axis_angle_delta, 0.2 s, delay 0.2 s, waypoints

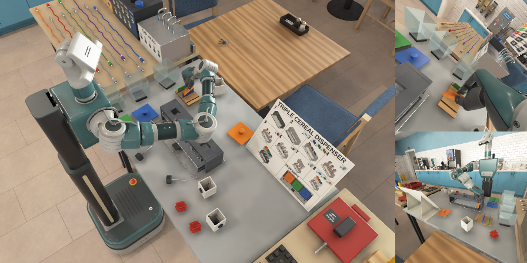R 548 69 156, -2 6 -100, -14 99 7, 0, tips 15 36 125, 17 50 125, 6 43 69, -10 41 61, -22 40 56. Base. Camera -67 -862 1320, 34 47 -82, 81 -59 0

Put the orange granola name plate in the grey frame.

position: -6.6 -2.6 2.3; rotation: -0.06 0.06 1.00 28.0; thumb: 0.1 0.7 -0.2; index: 0.0 -0.1 -0.1; middle: 0.0 0.0 0.1; ring: 0.0 0.0 0.0; little: 0.0 0.0 0.0
base: -0.1 0.0 0.0
